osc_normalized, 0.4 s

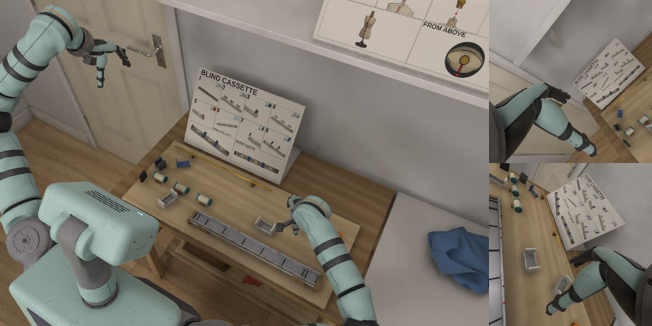R 532 -213 153, 0 0 -100, 82 57 -1, 80, tips 13 -6 105, 18 85 106, 3 88 106. L 484 310 505, 0 0 -100, -100 0 0, 81, tips 13 10 103, 18 -89 104, 3 -90 105. Base. Camera -36 -375 1128, 54 31 -78, 50 -87 0

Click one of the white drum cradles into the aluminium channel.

[0.008, 0.241, -0.162, 0.005, -0.003, 0.696, -0.92, 0.001, 0.015, -0.001, 0.000, -0.007, 0.002, 0.000, -0.017, -0.005, 0.002, 0.000, -0.003, 0.000, 0.000, 0.000, -1.00, 0.000, 0.000, 0.000, 0.000, 0.000, 0.000, 0.000, 0.000, 0.000, 0.000, 0.000, 0.000]
